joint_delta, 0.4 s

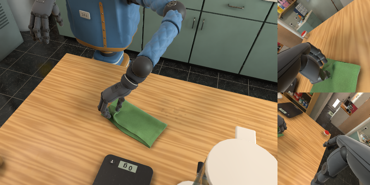R joints 120 3 -78 76 -108 97 -109, 564 53 252, 0 0 -100, 100 0 0, 96, tips 17 -13 122, 29 106 124, 6 107 125, -18 107 121. L joints -65 135 58 65 140 -44 -59, 679 326 32, 13 2 -99, -57 82 -6, 24, tips 17 -27 123, 25 -67 124, 6 -68 124, -14 -67 121. Torso joints 286. Camera 1163 568 716, -65 -18 -74, -30 95 3

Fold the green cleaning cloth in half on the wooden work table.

R500500500501500500500500 L509507501493500490507503t500502500i501498500m500500500r500498500
